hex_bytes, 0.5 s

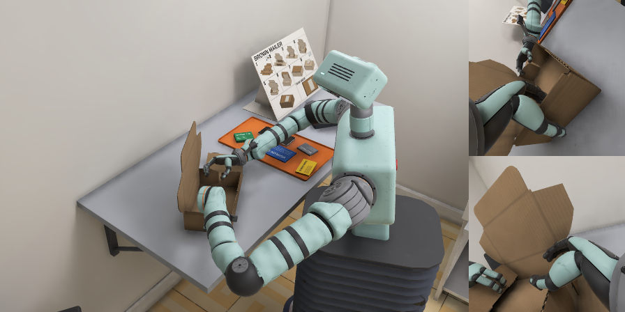R -61 1027 1305, -28 21 -94, -96 -14 25, 40, tips 17 15 104, 17 66 105, 6 68 105. L -83 1057 1119, -24 97 5, -6 3 -100, 48, tips 13 -5 106, 18 -65 105, 3 -67 105. Base. Camera 1098, 0 59 81, 100 0 0

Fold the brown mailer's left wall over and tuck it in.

82081A7EF8057EB7F07B380080080080080080080080080080E7E67CE8338B67FF7FD8007D27F880181F7FF80082F801800800800
